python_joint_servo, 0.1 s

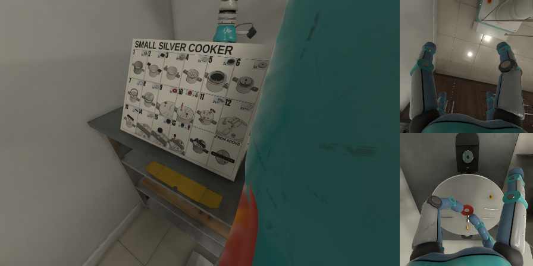R joints 67 109 -90 97 106 -66 -48, 329 -612 174, 0 0 -100, 68 73 0, 17, tips 0 -16 111, 88 0 115, 0 15 111, -85 0 117. L joints 62 82 -69 139 -96 79 -48, 302 297 157, 0 0 -100, -50 -87 0, 126, tips 0 73 123, 73 0 123, 0 -73 123, -73 0 123. Torso joints 503. Base. Head -60 38. Camera 120 -75 289, 39 -68 -62, -87 -50 0
right.servo_j([1.174, 1.895, -1.566, 1.701, 1.852, -1.159, -0.829])
right.gripper.move(0.017)
right.move_thumb(0.000, -0.016, 0.111)
right.move_index(0.088, 0.000, 0.115)
right.move_middle(0.000, 0.015, 0.111)
right.move_ring(-0.085, 0.000, 0.117)
left.servo_j([1.091, 1.428, -1.210, 2.433, -1.679, 1.384, -0.836])
left.gripper.move(0.126)
left.move_thumb(0.000, 0.073, 0.123)
left.move_index(0.073, 0.000, 0.123)
left.move_middle(0.000, -0.073, 0.123)
left.move_ring(-0.073, 0.000, 0.123)
torso.move(0.503)
base.move(0.000, 0.000, 0.000)
head.move(-1.046, 0.662)

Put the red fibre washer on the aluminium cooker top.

right.servo_j([1.174, 1.893, -1.566, 1.698, 1.852, -1.160, -0.829])
right.gripper.move(0.003)
right.move_thumb(0.000, -0.014, 0.110)
right.move_index(0.087, 0.000, 0.116)
right.move_middle(0.000, 0.011, 0.109)
left.servo_j([1.091, 1.426, -1.210, 2.431, -1.679, 1.384, -0.838])
base.move(0.009, 0.000, 0.000)
head.move(-1.044, 0.663)
